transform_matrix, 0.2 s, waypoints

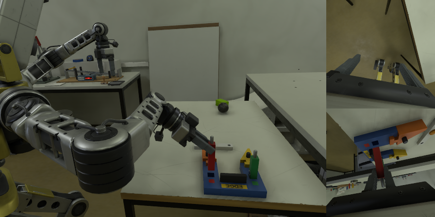R 423 -477 843, 48 -60 -64, 78 63 0, 19. L 481 206 991, 0 0 -100, 0 -100 0, 110. Base. Camera -28 -790 1169, 62 70 -35, 73 -68 -6
right matrix: -0.402 0.777 0.484 0.423 0.498 0.630 -0.596 -0.477 -0.768 0.002 -0.641 0.843; gripper: 0.019
left matrix: 1.000 0.000 0.001 0.481 0.000 -1.000 0.000 0.206 0.001 0.000 -1.000 0.991; gripper: 0.110
base: 0.000 0.000 0.000

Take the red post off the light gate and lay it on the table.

right matrix: -0.402 0.777 0.485 0.423 0.498 0.630 -0.596 -0.477 -0.768 0.002 -0.640 0.846; gripper: 0.000
